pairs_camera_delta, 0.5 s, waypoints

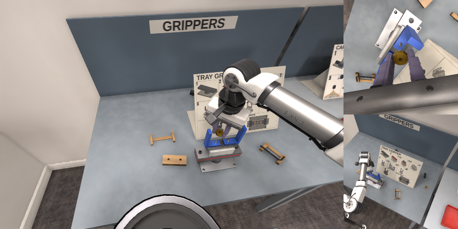R 164 60 532, 1 68 74, -82 -42 39, 25. Base. Camera 625, 0 -68 -74

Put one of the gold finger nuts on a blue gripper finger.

position x=+0 y=+8 z=+7 grip=-25 | base forward=+0 left=+0 turn_left=+0.0
